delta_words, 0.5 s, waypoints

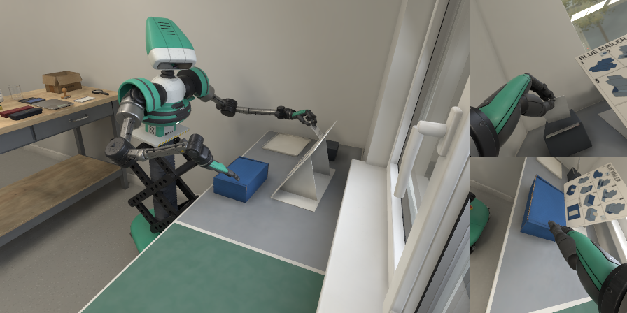R -64 605 971, -6 100 -5, 75 8 66, 28, tips 55 104 75, 26 141 100, 5 153 102, -18 145 97, -40 123 85. L 450 544 1545, 56 55 -62, -53 81 24, 0, tips 15 -44 124, 24 -53 126, 6 -55 125, -10 -41 57, -21 -41 52. Base. Camera 710, 2 44 90, 100 -3 0

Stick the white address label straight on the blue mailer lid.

R right 0 tipaway 0 open 1t500500500i501503496m500500500r500500500l500500500 L left 116 up 18 near 34 tipaway 0t502486494i498509496m499507496r499498499l500500500 B500500500
